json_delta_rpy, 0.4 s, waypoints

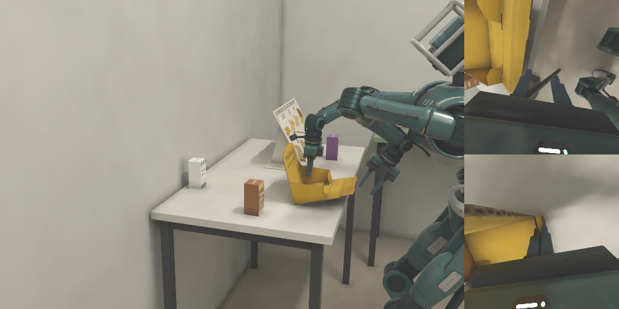R 515 -150 60, 7 0 -100, -3 -100 0, 2. L 287 -25 60, 50 -1 -86, -86 1 -50, 40. Base. Camera 301 1682 647, 27 -92 -27, -96 -28 -1

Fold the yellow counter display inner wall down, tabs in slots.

{"right": {"position": {"x": 0.3, "y": 0.0, "z": 0.0}, "rotation": {"roll": 0.1, "pitch": 0.0, "yaw": -0.2}, "grip": 0.00}, "left": {"position": {"x": 2.2, "y": -0.9, "z": -18.6}, "rotation": {"roll": 0.4, "pitch": 0.1, "yaw": -0.4}}, "base": {"forward": -0.2, "left": -0.2, "turn_left": 0.0}}
